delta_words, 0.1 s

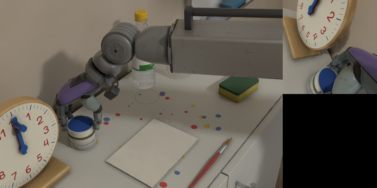R -164 560 667, 1 100 5, -100 0 5, 53, tips 15 12 123, 21 79 123, 4 81 123, -13 73 119, -28 75 108. Camera 618, -3 59 81, 100 5 0

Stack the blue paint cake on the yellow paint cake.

R down 5 away 1 tipaway 0 close 14t500517497i500487499m500492499r500499500
